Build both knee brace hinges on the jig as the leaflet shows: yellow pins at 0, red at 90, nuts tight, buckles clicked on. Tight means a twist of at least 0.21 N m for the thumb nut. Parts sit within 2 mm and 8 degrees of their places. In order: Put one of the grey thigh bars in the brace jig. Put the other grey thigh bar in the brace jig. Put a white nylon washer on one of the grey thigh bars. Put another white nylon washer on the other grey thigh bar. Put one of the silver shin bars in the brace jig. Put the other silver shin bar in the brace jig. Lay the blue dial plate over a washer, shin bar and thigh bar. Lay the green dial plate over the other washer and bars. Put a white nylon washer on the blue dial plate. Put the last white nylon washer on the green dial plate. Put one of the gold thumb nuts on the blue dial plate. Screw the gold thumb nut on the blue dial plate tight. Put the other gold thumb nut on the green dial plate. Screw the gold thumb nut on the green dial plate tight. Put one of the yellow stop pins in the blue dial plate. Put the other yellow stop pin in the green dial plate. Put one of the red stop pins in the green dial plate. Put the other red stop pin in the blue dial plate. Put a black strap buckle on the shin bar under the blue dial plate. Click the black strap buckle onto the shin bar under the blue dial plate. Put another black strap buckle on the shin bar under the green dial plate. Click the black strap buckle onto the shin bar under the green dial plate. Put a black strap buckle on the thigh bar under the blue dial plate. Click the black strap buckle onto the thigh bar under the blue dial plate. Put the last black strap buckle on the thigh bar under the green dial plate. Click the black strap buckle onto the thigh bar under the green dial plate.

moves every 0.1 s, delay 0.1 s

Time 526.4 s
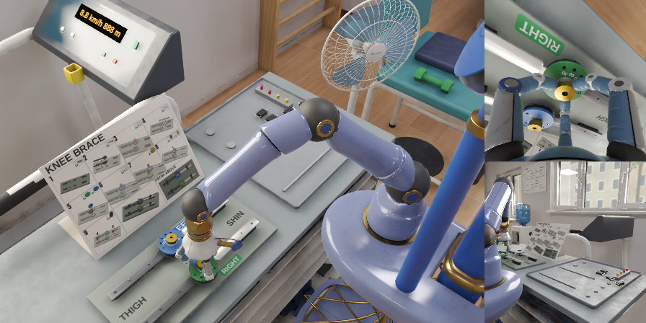C546 R474772416500600500432500426025t500479632i518510632m483510632e540671446

R501499500500543500500
R501499499500543500500
R501499499500543500500
R501500500500543500500
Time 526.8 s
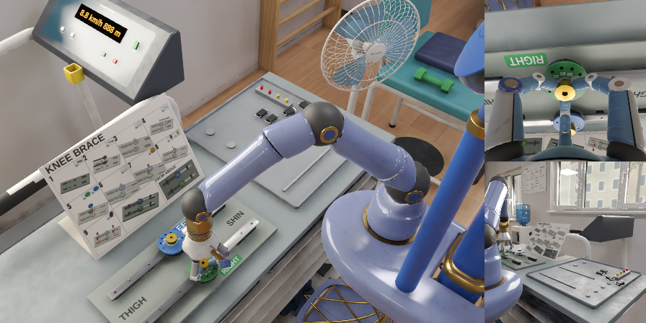C546 R475771417500600500401500483025t500479632i518510632m483510632e542670441

R500500500500543500500
R500499499500543500500
R500499499500543500500
R500499500500543500500
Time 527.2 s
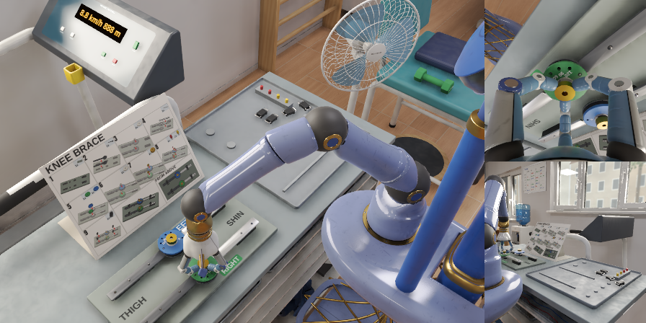C546 R476771416500600500412500547025t500479632i518510632m483510632e543669436

R500499500500542500500
R500500500500541500500
R500500499501541500500
R500499500501540500500t500503498i495498498m505496497
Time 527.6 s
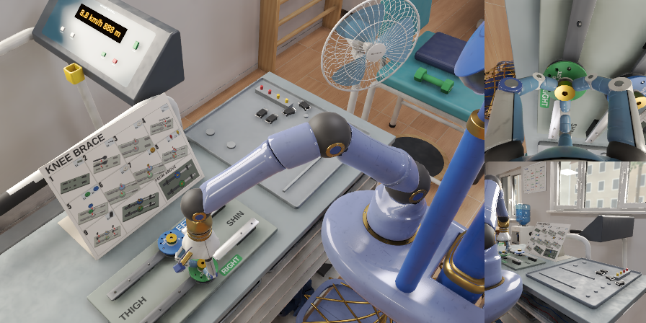C546 R476772416500600500457501590025t500479632i518510632m483510632e544669432

R500499500500539500500
R500499500500537500500
R500499499500537500500
R500499500501536500500
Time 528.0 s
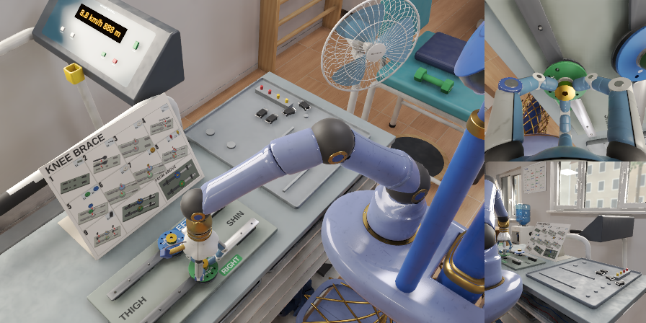C546 R476771415500600500514500599025t500479632i518510632m483510632e545670427

R500499500501534500500
R500499500500532500500i495497498m505495497
R500500500500529500500
R500500500500518500500i495497497
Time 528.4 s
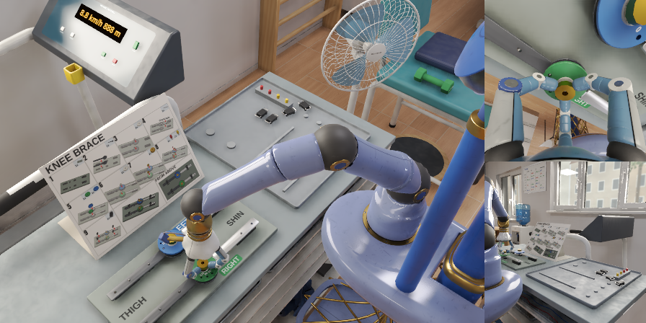C546 R476771415500600500561500580025t500479632i518510632m482510632e546670424

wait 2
Ri497498498m504497497
Rt500501499i499499499m501499499
Rt500499500i501500500m499500500
Rt500498500i501501500m499501500
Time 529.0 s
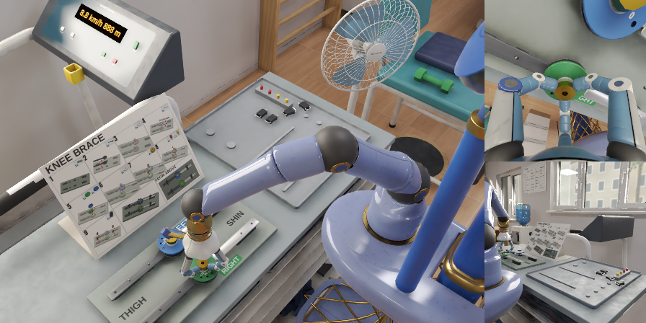C546 R476771415500600500568500573026t500478632i518511632m482510632e546671423

Rt500498500i502501500m498501500
Rt500497500i502501500m498501500
Rt500495500i505502500m495503500
Ri504502500
Ri503502500
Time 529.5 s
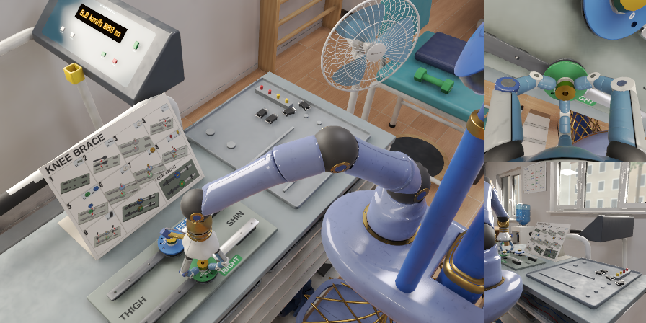C546 R476771415500600500568500573033t500475632i521512632m479511632e546671422

hold
Rt500500501
hold
R500500500500497500500
R500500500500484500500
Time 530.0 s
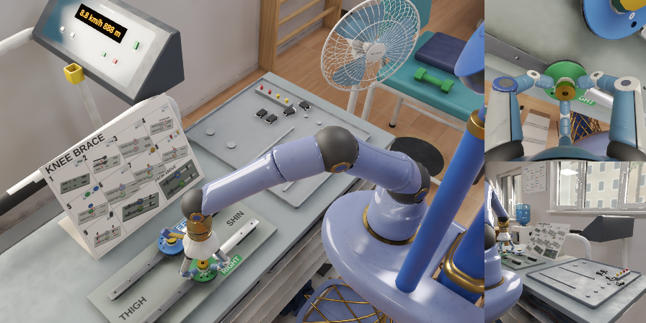C546 R476771415500600500568500573039t500472633i524514632m476513633e546671422

R500500500500469500500
R500500500500461500500
R500500501500458500500
R500500501500455500500
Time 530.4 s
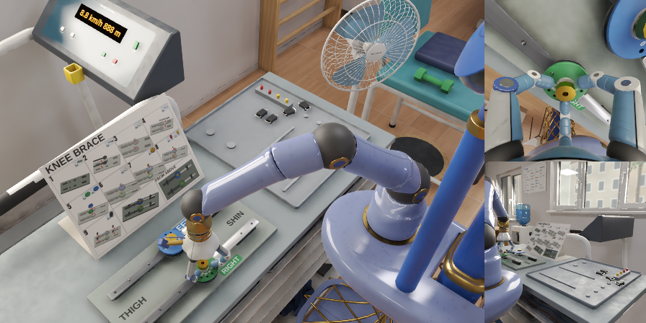C546 R476772415501600500535500594039t500472633i524514632m476514633e546670425

R500499500500454500500
R501499500499452500500
R501499500499451500500
R500500500500450500500
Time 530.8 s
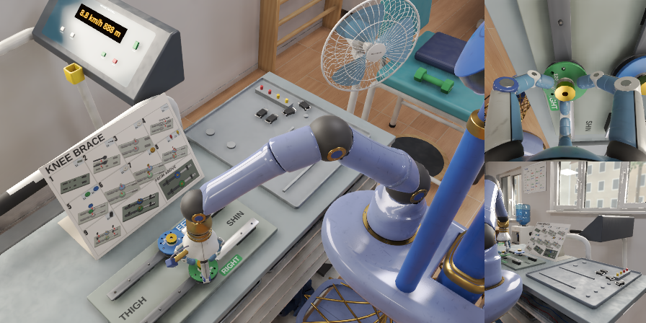C546 R476772416500600500466500594039t500472633i524514632m476514633e544670430

R499500500500449500500
R500500500500447500500
R500499500499447500500
R500499500499447500500
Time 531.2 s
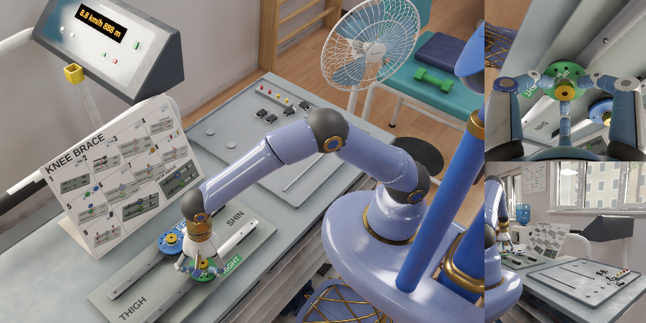C546 R475772416500600500410500543039t500472633i524514632m476514633e543669436

R500500500500447500500
R500500500500447500500
R500500500500447500500
R501500501500447500500
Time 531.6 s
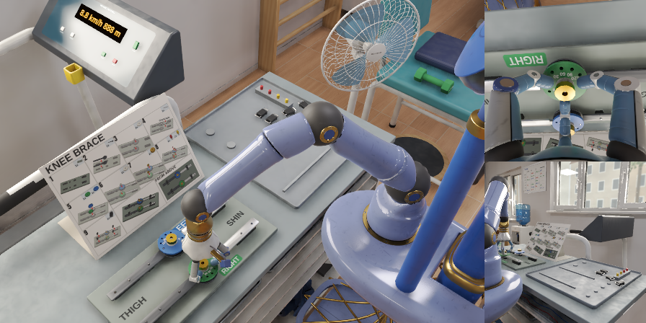C546 R475771416500600500407500464039t500472633i524514632m476514633e541670442

R501500500500448500500
R500500500500449500500
R500500500500450500500
R500500500500452500500
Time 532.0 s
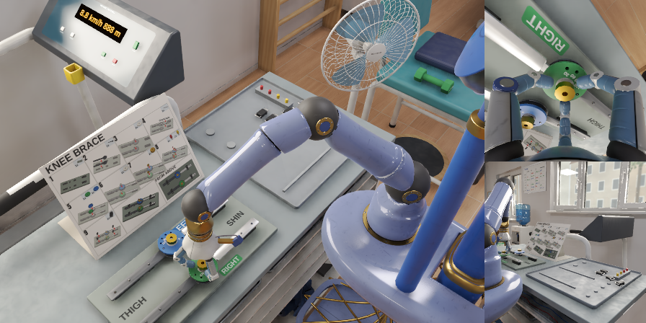C546 R474772416500600500460500408039t500472633i524514632m476514633e540672448

R500499500500453500500
R500499500500455500500
R500500500500457500500
R500500500500459500500
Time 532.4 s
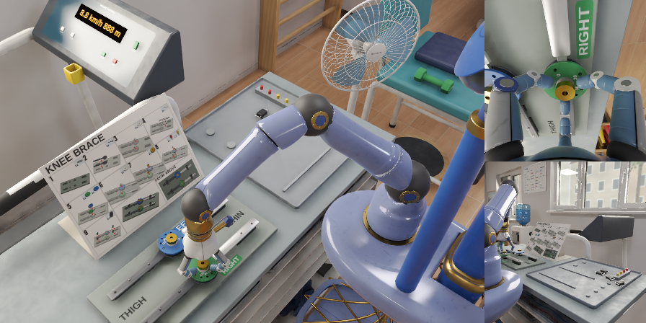C546 R474771415500600500530500405039t500472633i524514632m476514633e538674453

R500499500500464500500
R500499500500478500500
hold
hold
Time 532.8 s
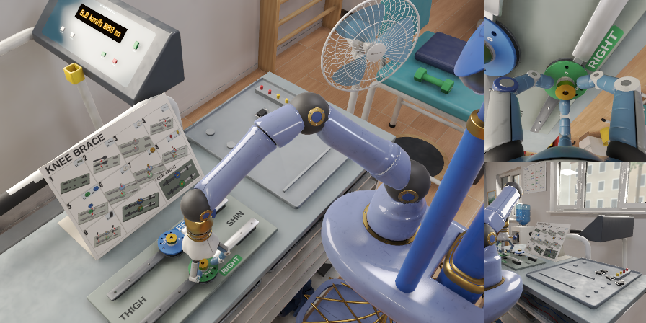C546 R474771415500600500572500431039t500472633i524514632m476514633e537676456

Rt500502500i498499500m502499500
Rt500503499i497498499m503499499
Rt500502500i499499500m502499500
Rt500504500i496498500m504498500
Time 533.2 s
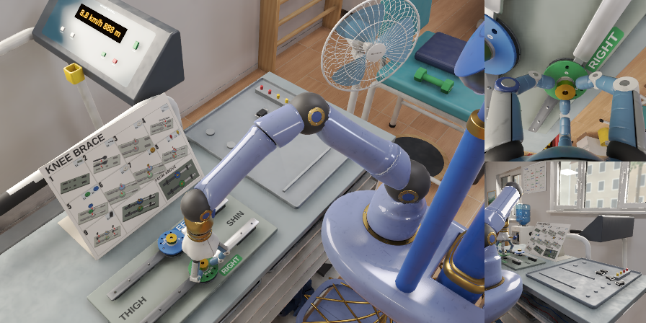C546 R474771414500600500573500431035t500475632i522513632m478513632e537676456

hold
Rt500504500i496498500m504498500
Rt500503500i496498500m504498500
Rt500501500i501500500m504498500
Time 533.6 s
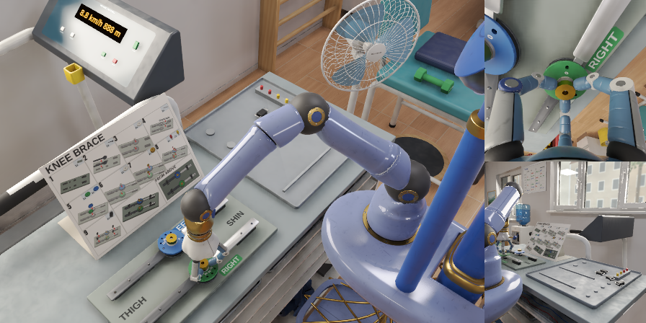C546 R474771414500600500573500431028t500478633i519511632m481511632e537676456

Rt500499500i500499500m500499500
Rt500501498i497498498m502499498
Rt500503498i494497497m504498497
hold
hold
Rm504498498
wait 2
R500500501500512500500
R500500501500525500500
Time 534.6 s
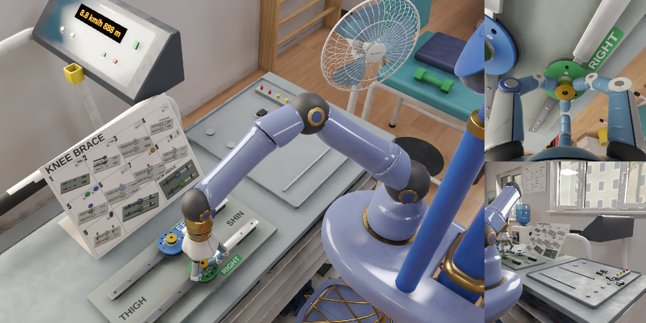C546 R474771414500600500573500431025t500479632i518510632m483510632e537676456

R500500500500531500500
R500500500500533500500t500503499i495497498m504497498
R500500500500534500500t500504498i494497497m505496497
R500500500500535500500
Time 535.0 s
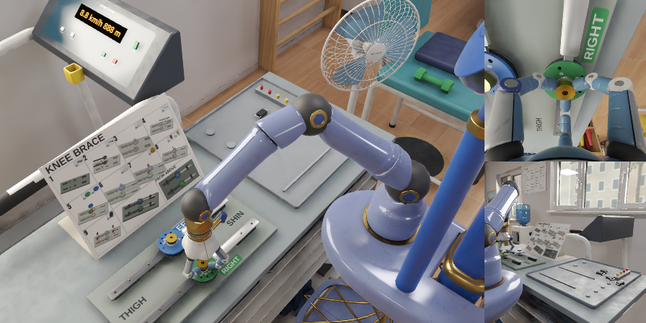C546 R474771415500600500537500407025t500479632i518510632m483510632e538674453

R501500500500536500500
R501500500500538500500i494497497
R501500500500538500500
R501500500500539500500
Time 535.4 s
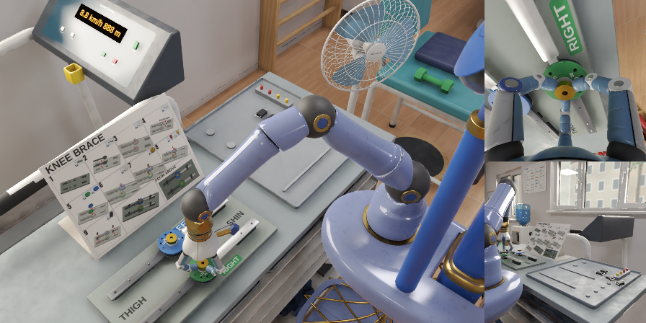C546 R474772415500600500483500402025t500479632i518510632m483510632e539672449

R500500500500540500500
R500500500500540500500
R500500500500541500500
R501499500500541500500
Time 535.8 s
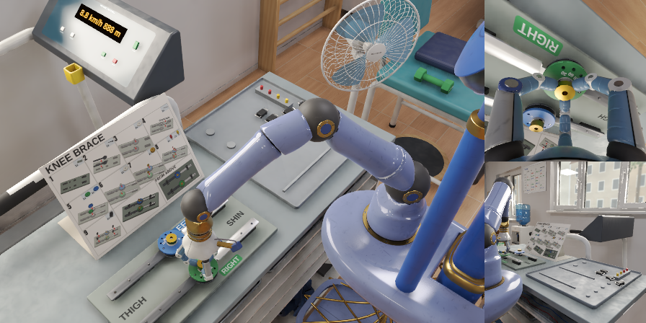C546 R474772416500600500430500429024t500479632i517510632m483509632e541671445

R501499500500542500500
R501500500500543500500
R500500500500543500500
R500500500500543500500
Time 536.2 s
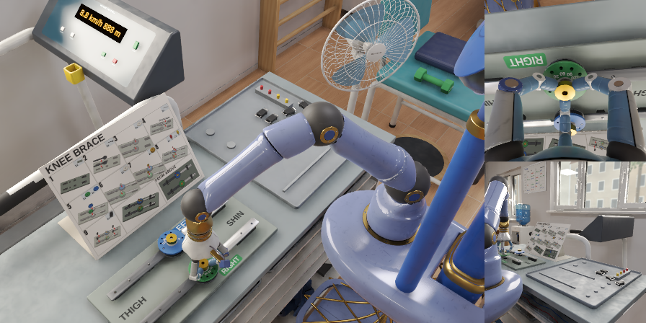C546 R475772416500600500401500485025t500479632i517510632m483510632e542670440

R500500500500543500500
R500500500500542500500
R500500500500542500500
R500499499500542500500
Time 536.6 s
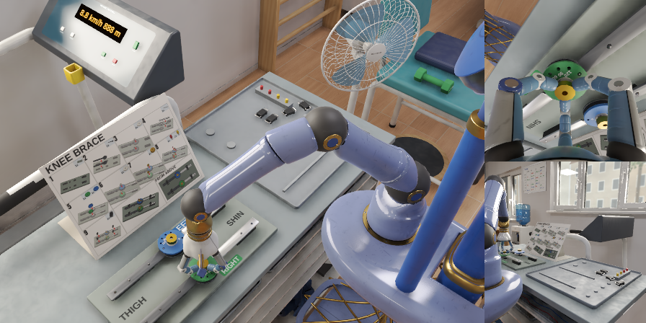C546 R475772416500600500412500548025t500479632i518510632m483510632e543669436

R500499499501543500500
R500499499501542500500
R500499499500541500500
R500500499500540500500
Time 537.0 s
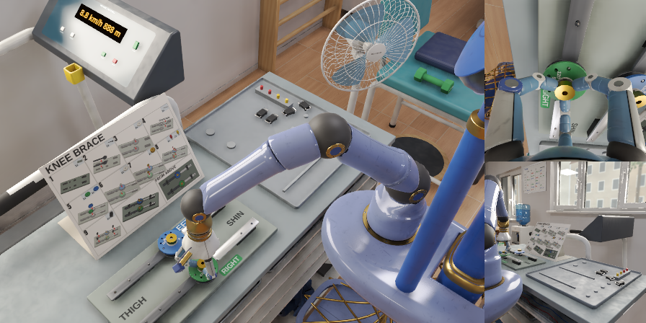C546 R476771416500600500459500591025t500479632i517510632m482510632e544670431

R500500500500540500500
R500500500500540500500
R500500500500539500500
R500499500501537500500
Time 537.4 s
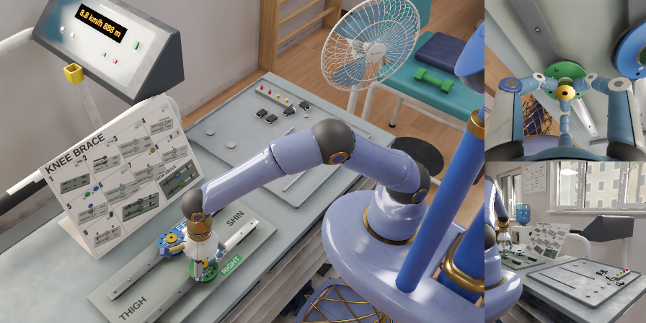C546 R476772415500600500519500598025t500479632i517510632m483510632e545670427

R500499500501536500500
R500499500500536500500
R500499500500535500500
R500500499500533500500
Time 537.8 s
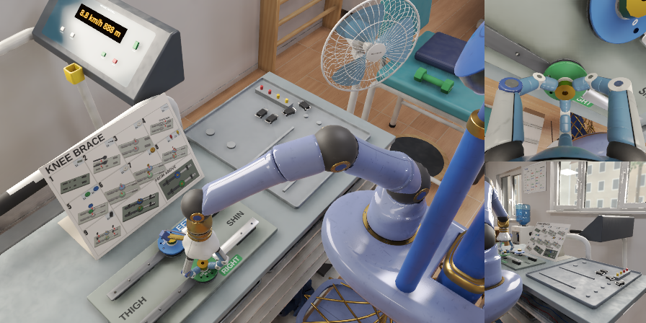C546 R476771415500600500568500573025t500479632i518510632m483510632e547671422

R500500500500532500500
R500499500500528500500
R500499500501517500500
Rt500502499i495497497
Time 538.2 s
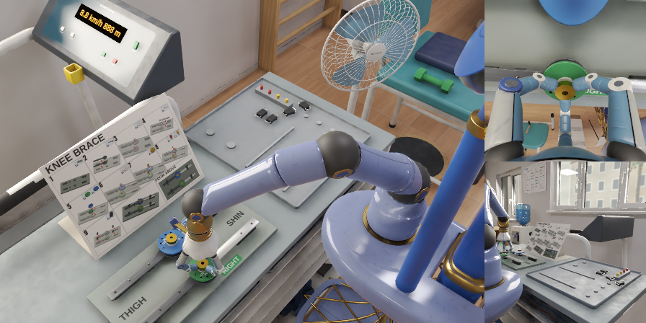C546 R475772414500600499594500534025t500479632i518510632m483510632e547672419

R500499500500501500500i496498498m504496498
hold
Rt500501499i497498498m503497498
Rt500501500i499499499m501499499
Rt500499500i501500500m500501500
Rt500499500i501501500m499501500
Rt500498500i501501500m498501500
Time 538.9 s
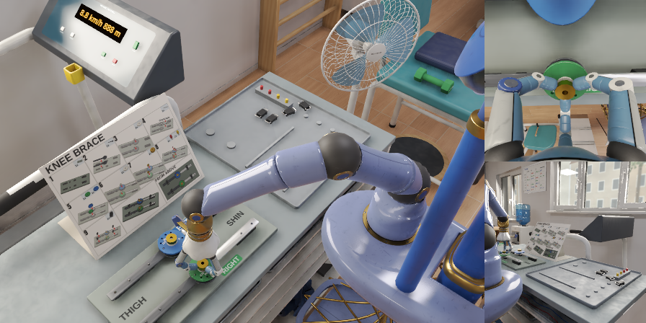C546 R475771414500600500596500529028t500478633i519511633m482511633e548672418

Rt500497500i502501500
Rt500495500i504503500m495503500
hold
Ri503502500m496502500
hold
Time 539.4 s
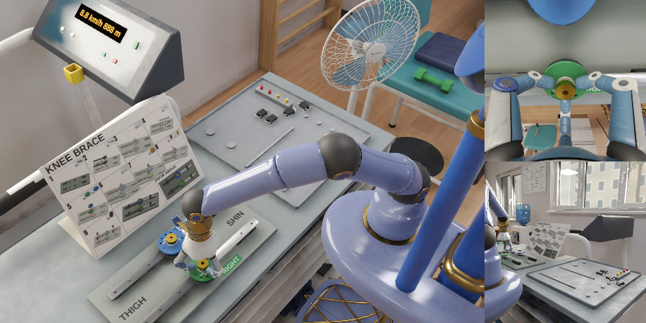C546 R475771414500600500596500529036t500473633i523513633m478513633e548672418

hold
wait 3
R500500501500497500500
R500500500500484500500
R500500500500471500500
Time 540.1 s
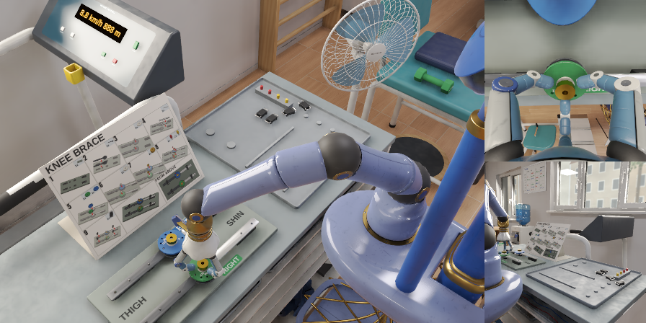C546 R475771414500600500595500530039t500472633i524514633m476514633e547672419

R500500500500463500500
R500500500500460500500
R500500500500458500500
R500500500500457500500
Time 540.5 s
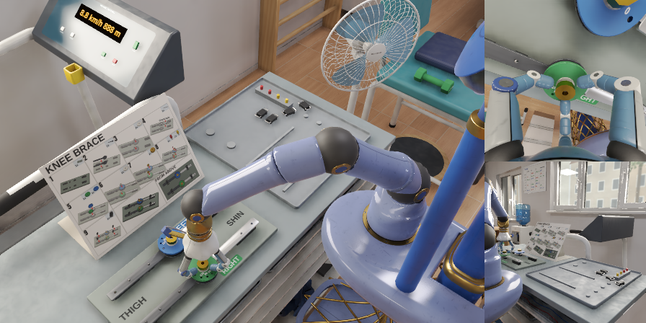C546 R476772415500600500567500574039t500472633i524514633m476514633e546671422

R501499500500455500500
R501499500499454500500
R500500500499453500500
R499500501500452500500
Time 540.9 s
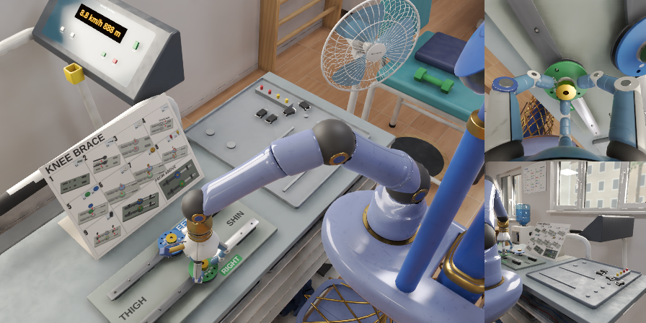C546 R476771415500600500506500600039t500472633i524514633m476514633e545670427

R500500500500451500500
R500500500500450500500
R500500500500450500500
R500499500500450500500
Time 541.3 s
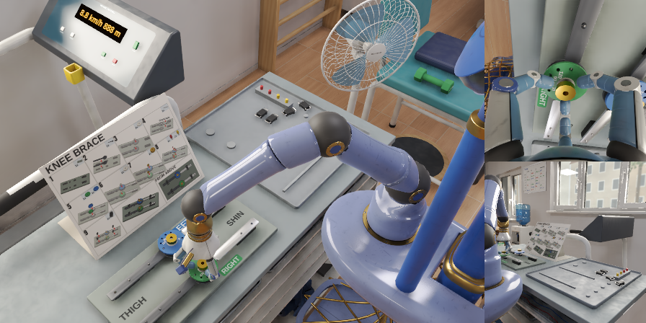C546 R476772416500600500436500577039t500472633i524514633m476514633e544669433

R500500500500449500500
R500500501500448500500
R500500500499449499500
R500500500499449499500
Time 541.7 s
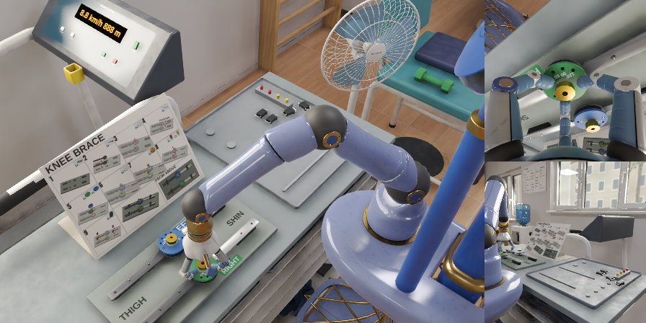C546 R475772417499600500401499510039t500472633i524514633m476514633e542670438

R500500500500449500500
R501499500500450500500
R501500500500451500500
R500500500500451500500
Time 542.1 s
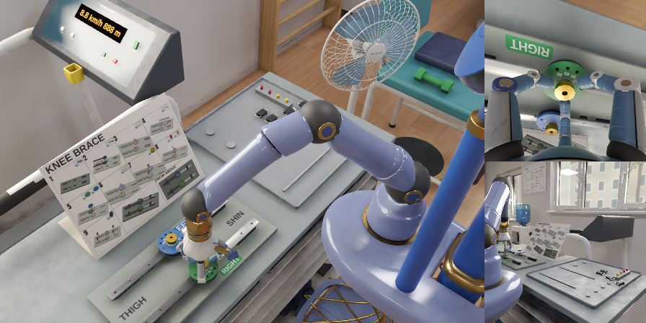C546 R474771416500600500422500438039t500472633i524514633m476514633e541671444

R500500500500452500500
R501500500500453500500
R501500500500455500500
R500499501500457500500
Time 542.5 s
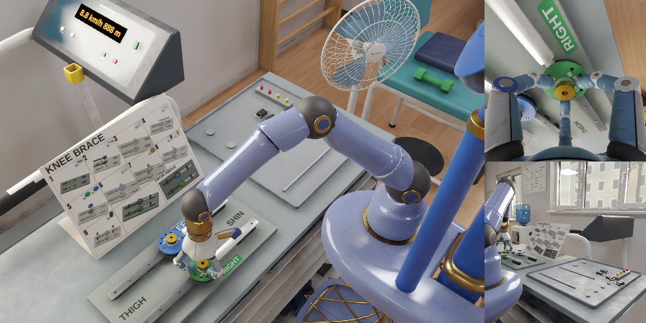C546 R474772416500600500484500401039t500472633i524514633m476514633e539672449

R499499501500457500500
R500500500499459500500
R500500500499462500500
R500500500500466500500
